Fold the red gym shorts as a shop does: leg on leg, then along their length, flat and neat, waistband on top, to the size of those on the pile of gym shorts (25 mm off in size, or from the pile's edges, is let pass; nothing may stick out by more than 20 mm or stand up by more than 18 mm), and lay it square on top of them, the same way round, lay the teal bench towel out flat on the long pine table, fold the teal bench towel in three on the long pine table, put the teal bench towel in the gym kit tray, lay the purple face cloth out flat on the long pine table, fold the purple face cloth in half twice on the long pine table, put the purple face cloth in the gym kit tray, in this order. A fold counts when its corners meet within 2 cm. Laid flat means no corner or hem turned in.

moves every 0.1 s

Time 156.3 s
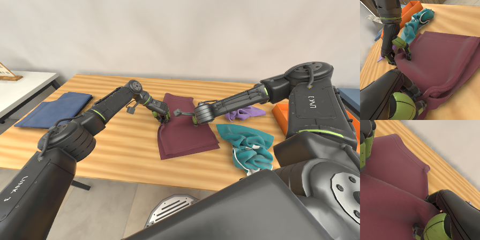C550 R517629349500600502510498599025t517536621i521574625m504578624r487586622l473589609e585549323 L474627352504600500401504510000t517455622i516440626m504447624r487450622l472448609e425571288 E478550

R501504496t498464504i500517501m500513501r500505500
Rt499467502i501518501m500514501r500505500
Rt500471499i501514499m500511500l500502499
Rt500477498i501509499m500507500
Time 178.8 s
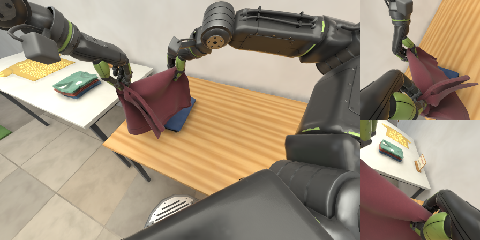C550 R492563354489598514438483576001t523541624i520560626m504556625r487551622l472553609e589526316 L455553324489598514422500437000t517454622i516441626m504447625r487450622l472448609e384524256 E478550

hold
R497499503501499500500 L498498502501499501500
R495499508501498501500 L497498506502497502500
R493498511501497501500 L496499509502496503500
R493498512502496501500 L496499510503496503500
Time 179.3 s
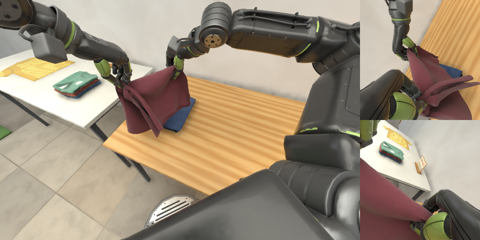C550 R490563357488598514436481574001t523541624i520560626m504556625r487551622l472553609e588527317 L454553327486598515425499434000t517454622i516441626m504447625r487450622l472448609e385523257 E478550

R492498513502496502500 L495498511504496503500
R492498514502496502500 L495498511504496503500
R491498515502496502500 L495498512504495504500
R490498516502496502500 L495498512504495504500
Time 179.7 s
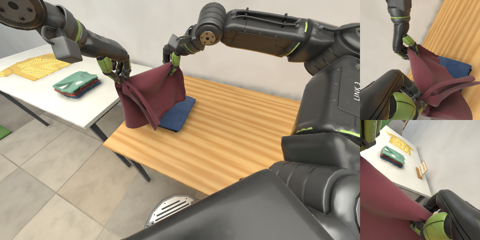C550 R486563364485598516432478570001t523541624i520560626m504556625r487551622l472553609e585528319 L452553332480596519429499430000t517454622i516440626m504447625r487450622l472448609e387522258 E478550

R490498517502496502500 L495498513504495504500
R490498517502495502500e492501505 L495499513504494504500
R489498518503495503500 L495499513504494504500
R489498519503495503500 L496499513504494504500
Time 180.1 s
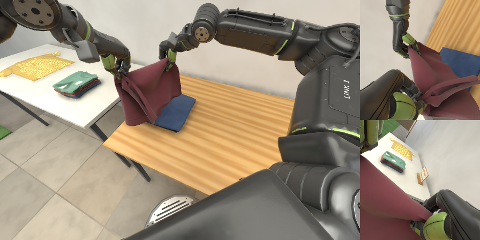C550 R481563372480597517428474564001t523542624i520560626m504556625r487551622l472553609e581529322 L450553339473594523435499424000t517454622i516440626m504447625r487450622l472448609e390520260 E478550

R489499519502495502500 L496499513504494505500e509493505
R489498519502495502500 L496499513505494505500e510492505
R490498519503495503500 L496498513505495505500
R490498519503495503500 L497499512504495506500
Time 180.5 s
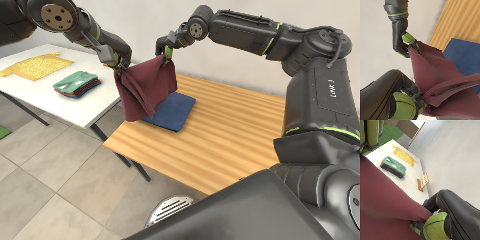C551 R477563380476595518424470558001t523542623i520560626m504556625r487551622l472553609e576532325 L448553345464590526442500419000t518454622i516440626m504447625r487450622l472448609e394517263 E478550

R489498519503495503500 L497499512503495506500
R490499519503495504500 L497499512504495506500
R490499518503495504500 L497500511504495506500
R490499518502495504500 L498500510503495506500
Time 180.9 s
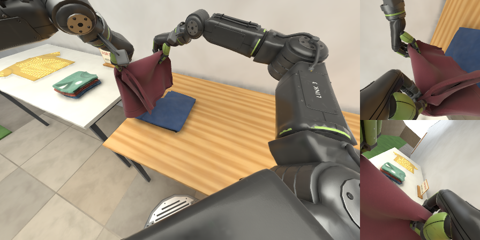C551 R472563389470593519421464550001t523542623i520560626m504555625r487551622l472553609e570536328 L446553351454585527448499415000t518454622i516440626m504447625r487450622l472448609e398516266 E478550

R490499517502494503500e482509507 L498500509503495505500
R492500516503495503500 L498500509504496505500
R492499515503496503500 L499500509504496505500
R492500515502496503500 L499500508503496505500
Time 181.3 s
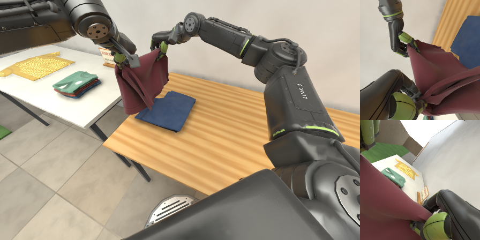C551 R468563397464591519419459543001t523542623i520560626m504555625r487551622l472553609e564540331 L445553356446580527454500411000t518454622i516440626m504447625r487450622l472448609e403515269 E478550

R492499514502496503500 L499500507502496504500
R493500513502496502500 L498500506502496504500
R493499511502496502500 L499500505502497504500
R494499509502497502500 L499499504502498503500
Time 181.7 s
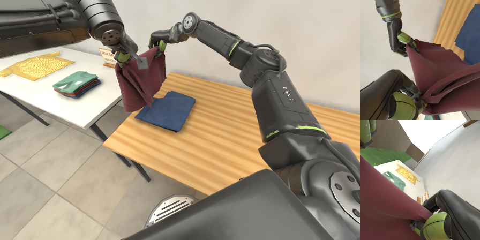C551 R464564403459590518418456537001t523542623i520560626m504555625r487551622l472553609e555545332 L445554359440576527459499409000t518454622i516440626m504447625r487450622l472448609e407515272 E478550

R497498504 L499499501502498502500
L499499499501499501500
hold
hold
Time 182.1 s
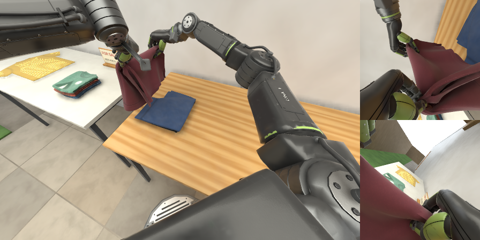C551 R464564404458589518418455536001t523542623i520560626m504555625r487551622l472553609e553546333 L445554360439574527460500408000t518454622i516440626m504447625r487450622l472448609e408515272 E478550

hold
L499498498
hold
hold
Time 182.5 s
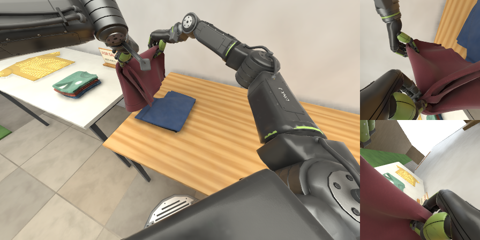C551 R464564405458589518418455536001t523542623i520560626m504555625r487551622l472553609e553546333 L445554360439574527460500408000t518454622i516440626m504447625r487450622l472448609e408515272 E478550

hold
hold
hold
hold
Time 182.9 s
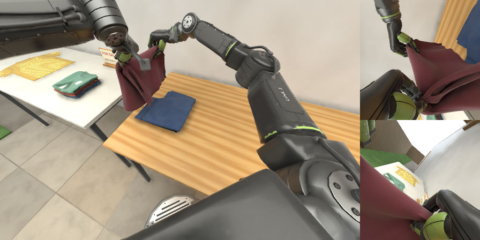C551 R464564404458589518418454536001t523542623i520560626m504555625r487551622l472553609e553546333 L444554360439574527460500408000t518454622i516440626m504447625r487450622l472448609e408515272 E478550

hold
hold
hold
hold
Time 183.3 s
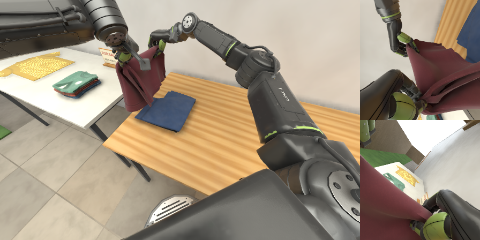C551 R464564404458589518418454536001t523542623i520560626m504555625r487551622l472553609e553546333 L444554360439574527460500408000t518454622i516440626m504447625r487450622l472448609e408515272 E478550

hold
hold
hold
hold
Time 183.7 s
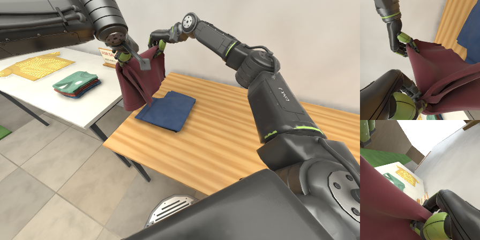C551 R464564404458589518418454536001t523542623i520560626m504555625r487551622l472553609e553546333 L444554360439574527460500408000t518454622i516440626m504447625r487450622l472448609e408515272 E478550

hold
hold
hold
hold
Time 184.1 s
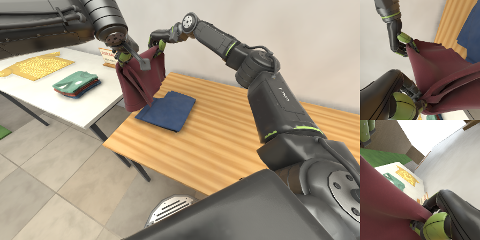C551 R464564404458589518418455536001t523542623i520560626m504555625r487551622l472553609e553546333 L444554360439574527460500408000t518454622i516440626m504447625r487450622l472448609e408515272 E478550

hold
hold
hold
hold
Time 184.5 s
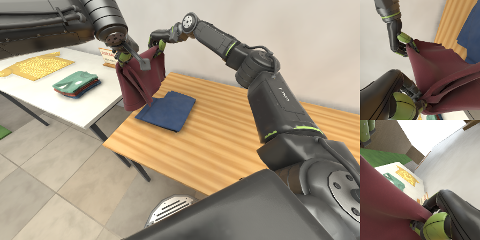C551 R464564404458589518418454536001t523542623i520560626m504555625r487551622l472553609e553546333 L444554360439574527460500408000t518454622i516440626m504447625r487450622l472448609e408515272 E478550

hold
hold
hold
hold
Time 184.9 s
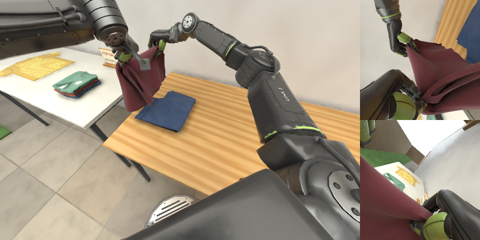C551 R464564404458589518418454536001t523542623i520560626m504555625r487551622l472553609e553546333 L444554360439574527460500408000t518454622i516440626m504447625r487450622l472448609e408515272 E478550

hold
hold
hold
hold
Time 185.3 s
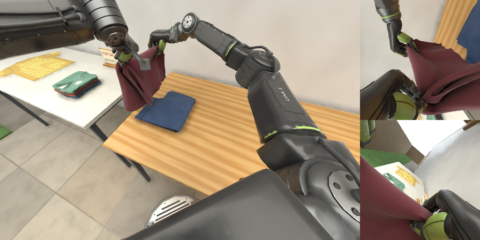C551 R464564404458589518418454536001t523542623i520560626m504555625r487551622l472553609e553546333 L444554360439574527460500408000t518454622i516440626m504447625r487450622l472448609e408515272 E478550

hold
hold
hold
hold
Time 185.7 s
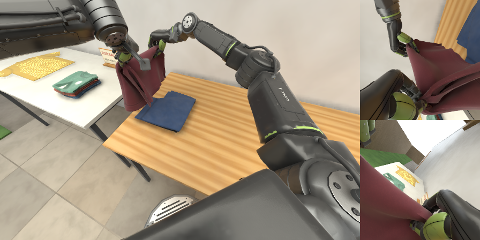C551 R464564404458589518418454536001t523542623i520560626m504555625r487551622l472553609e553546333 L444554360439574527460500408000t518454622i516440626m504447625r487450622l472448609e408515272 E478550

hold
hold
hold
R496501501501500501500 L495500500
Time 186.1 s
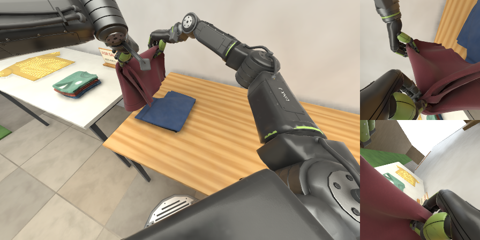C551 R464564405458589518419454536001t523542623i520560626m504555625r487551622l472553609e553546333 L444554360439574527460500408000t518454622i516440626m504447625r487450622l472448609e408515272 E478550

R491504503501500502500 L491501503
R488506504501500502500 L488503505
R489506505501500502500 L487503505e497502500
R489506506502500502500 L488503504
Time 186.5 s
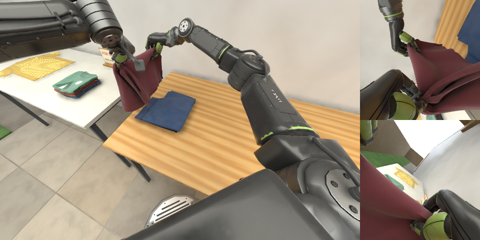C551 R459567407455587519420451535001t523542623i520560626m504555625r487551622l472553609e548548333 L440556363439574527460500408000t518454622i516440626m504447625r487450622l472448609e407516272 E478550

R490506506502500503500 L489503504501500501500
R490509505502501503500 L489505505
R490509505502501503500 L488506505
R491510505502500503500 L490507504
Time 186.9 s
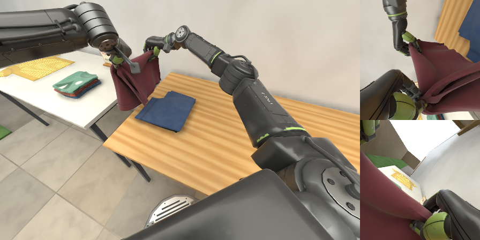C551 R454571410452585521422447534001t523542623i520560626m504555625r487551622l472553609e542552333 L435559366438574527460500408000t518454622i516440626m504446625r487450622l472448609e405518272 E478550

R492510504502500503500 L492508504
R495510502502500503500 L494508503
R498511502502500503500 L496508502501500501500
R501512501501500503500 L500509501
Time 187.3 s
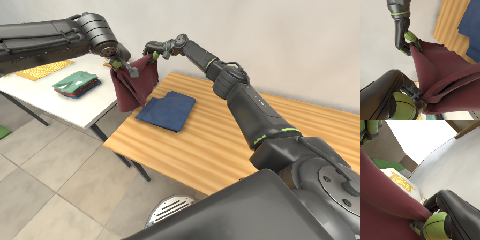C551 R452577412448582523425443533001t524542623i520560626m504555625r487551622l472553609e538556333 L433563368438573528460500408000t518454622i516440626m504446625r487450622l472448609e404521273 E478550

R502513500501501502500 L502511501
R503513500 L503513501500500501500
R504513500501500501500 L503515500
R504514500 L504515500
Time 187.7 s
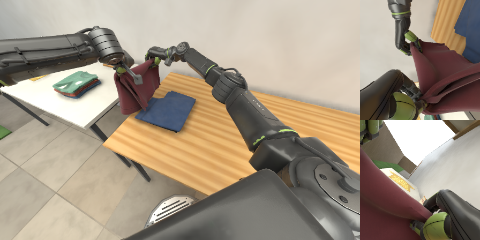C551 R453583413446581524426441532001t524542623i520560626m504555625r487551622l472553609e538561332 L434569369437573528460500409000t518454622i516440626m504446625r487450622l472448609e405524275 E478550

R504514499501500501500 L505515499501499501500e505505505
R503512498 L505514498
R504511498501500501500 L505512498
R504509497 L505512497
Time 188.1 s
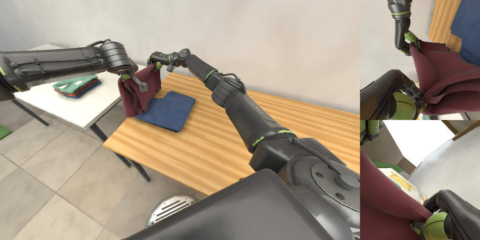C551 R455589414445580524427440532001t523542623i520560626m504555625r487551622l472553609e538565332 L436576369436572528460500408000t518454622i516440626m504446625r487450622l472448609e406526277 E478550

R505510496500500501500 L506511496
R506508495e507505500 L507510495
R507508494 L508508494
R507505494 L509508494
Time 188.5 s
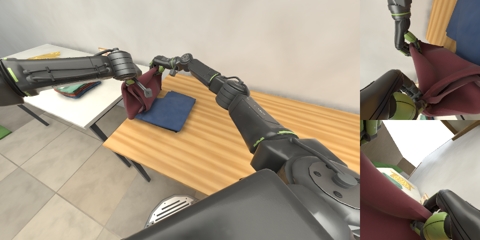C551 R457593412444579524427439532001t523542623i520560626m504555625r487551622l472553609e543568332 L440580367436572528460500408000t518454622i516440626m504446625r487450622l472448609e407528278 E478550

R507506494501500501500 L510507494
R507505495 L509506495
R507505495 L509506495
R506503495 L508505494
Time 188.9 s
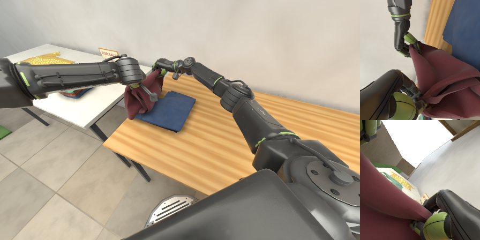C551 R460596411443579525428438532001t523542623i520560626m504555625r487551622l472553609e547571331 L444584366436572528460500408000t518454622i516440626m504446625r487450622l472448609e409529279 E478550

R505503495 L507504495
R503500497 L504501496
hold
hold
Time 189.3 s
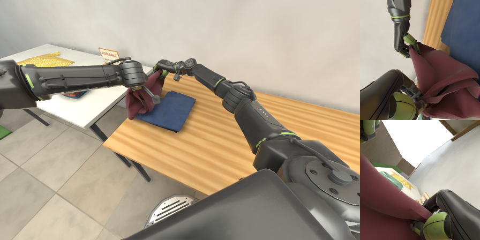C551 R461597410443579525428438532001t523542623i520560626m504555625r487551622l472553609e549572331 L445584365436572528460500408000t518454622i516440626m504446625r487450622l472448609e409530280 E478550

L499499499
hold
R500498498
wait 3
R502500497 L502501497
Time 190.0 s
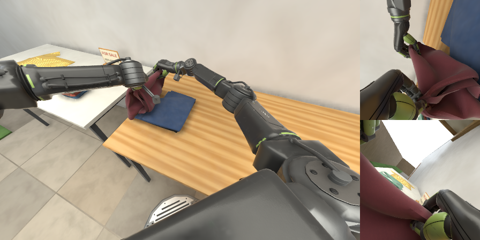C551 R461596410443579525428438531001t523542623i520560626m504555625r487551622l472553609e549572331 L445585365436572528460500408000t518454622i516440626m504446625r487450622l472448609e410530280 E478550

R504502496 L505504496
R506504496 L508506495
R506505496 L509507494e506501503
R506505495 L510508494
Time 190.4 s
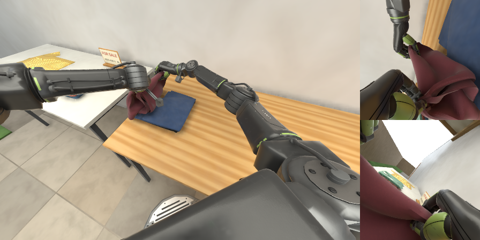C551 R464599409443579525428438532001t523542623i520560626m504555625r487551622l472553609e552573330 L448587364436572527460500408000t518454622i516440626m504446625r487450622l472448609e411530281 E478550

R507505495 L510508494
R508505495 L510508494
R508506494 L511509493
R508506494500500501500 L512510493
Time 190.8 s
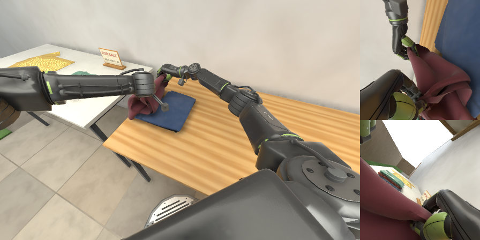C551 R467601408443579525428438531001t523542623i520560626m504555625r487551622l472553609e556576329 L453591362436572528460500408000t518454622i516440626m504447625r487450622l472448609e414532283 E478550

R509507494 L513510493
R509506494 L513510493
R509506494501500500500 L513510492
R509506494 L513510492
